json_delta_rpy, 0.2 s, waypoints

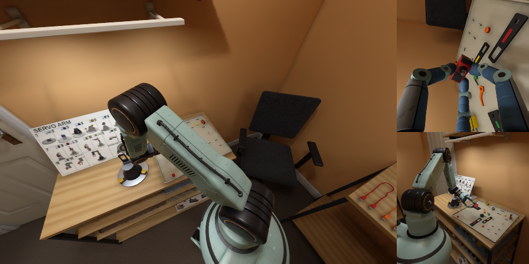R 407 -135 938, -16 -90 -40, 37 32 -87, 22, tips 0 -21 147, 15 11 145, -14 11 146. Base. Head -48 48. Camera 23 151 1553, 45 -50 -74, -74 -67 0

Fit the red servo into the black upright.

{"arm": {"position": {"x": 6.5, "y": 8.5, "z": 2.7}, "rotation": {"roll": -1.1, "pitch": 6.1, "yaw": 6.4}, "grip": 0.05, "thumb": {"thumb_x": 0.0, "thumb_y": 7.4, "thumb_z": -3.3}, "index": {"index_x": -3.7, "index_y": -3.8, "index_z": -1.7}, "middle": {"middle_x": 5.2, "middle_y": -6.7, "middle_z": -3.0}}, "base": {"forward": 0.1, "left": 0.1, "turn_left": 0.0}}
